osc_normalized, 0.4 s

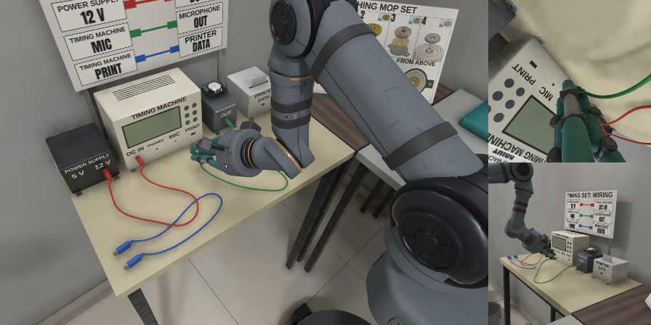R 614 168 58, 79 19 -58, -57 -14 -81, 14. Camera 138 429 633, 50 -44 -75, -59 -80 7

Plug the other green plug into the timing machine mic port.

[0.110, 0.093, -0.034, -0.004, -0.002, -0.213, 1.00]
